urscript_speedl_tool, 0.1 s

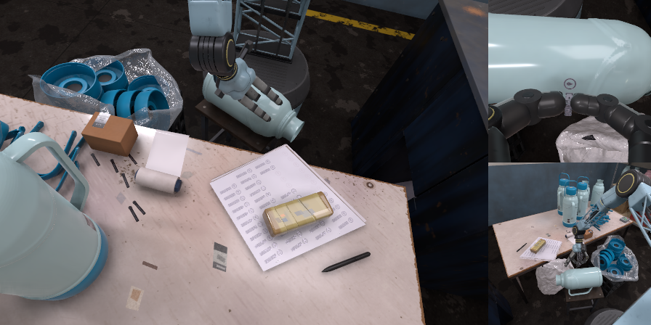R 71 607 627, 34 82 46, 80 1 -60, 4, tips 0 -16 157, 30 116 163, 0 11 160, -30 115 165. Camera 1237, 10 85 51, 99 -12 0

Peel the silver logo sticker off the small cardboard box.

speedl(in_tool([-0.015, 0.005, 0.067, 0.00, 0.00, 0.00]), a=5)
rq_move(251)
set_thumb([0.000, 0.000, 0.000])
set_index([0.000, 0.000, 0.000])
set_middle([0.000, 0.000, 0.000])
set_ring([0.000, 0.000, 0.000])
